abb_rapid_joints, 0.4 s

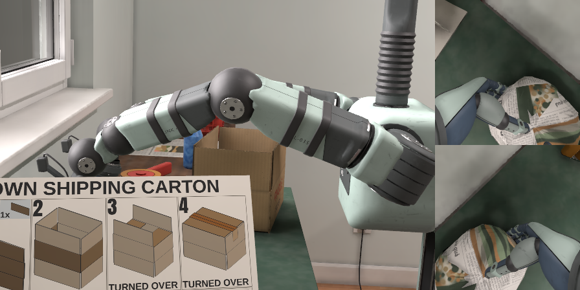R joints 108 -12 29 40 32 -50 85, 663 12 808, 20 71 -68, 5 -70 -72, 74, tips 13 -3 105, 18 83 105, 3 84 105, -10 82 102. L joints 117 5 21 61 18 -44 84, 658 122 811, 20 -71 -68, -5 -70 72, 73, tips 12 3 105, 18 -82 106, 4 -83 105, -10 -82 102. Torso joints 587. Base. Camera 314 1266 1274, 6 -97 -22, -100 -7 4
T_ROB_R: MoveAbsJ [107.5,-12.0,29.4,40.1,31.6,-50.1,85.4], vmax, fine, tool0;
T_ROB_R: g_MoveTo 74.1;
T_ROB_R: Set_thumb [13.1,-2.8,105.3];
T_ROB_R: Set_index [18.1,83.3,105.2];
T_ROB_R: Set_middle [3.1,84.5,105.2];
T_ROB_R: Set_ring [-10.1,82.0,102.0];
T_ROB_L: MoveAbsJ [117.1,5.0,21.1,61.3,18.3,-43.9,84.4], vmax, fine, tool0;
T_ROB_L: g_MoveTo 72.5;
T_ROB_L: Set_thumb [12.4,2.7,104.7];
T_ROB_L: Set_index [17.6,-82.2,106.3];
T_ROB_L: Set_middle [3.7,-82.7,105.4];
T_ROB_L: Set_ring [-10.4,-82.4,102.5];
Set_torso [586.7];
Set_base [0.0,0.0,0.0];

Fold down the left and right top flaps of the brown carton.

T_ROB_R: MoveAbsJ [106.6,-13.1,29.2,38.8,31.4,-50.5,85.8], vmax, fine, tool0;
T_ROB_R: g_MoveTo 53.2;
T_ROB_R: Set_thumb [12.7,4.1,106.3];
T_ROB_R: Set_index [18.0,79.1,106.4];
T_ROB_R: Set_middle [3.1,80.8,105.7];
T_ROB_R: Set_ring [-10.1,79.4,102.1];
T_ROB_L: MoveAbsJ [116.2,4.1,21.4,60.2,18.3,-44.0,84.8], vmax, fine, tool0;
T_ROB_L: g_MoveTo 67.5;
T_ROB_L: Set_thumb [12.4,-2.7,105.7];
T_ROB_L: Set_index [17.6,-83.8,106.3];
T_ROB_L: Set_middle [3.7,-81.0,105.5];
T_ROB_L: Set_ring [-10.4,-80.7,102.5];
Set_base [0.1,0.1,0.0];
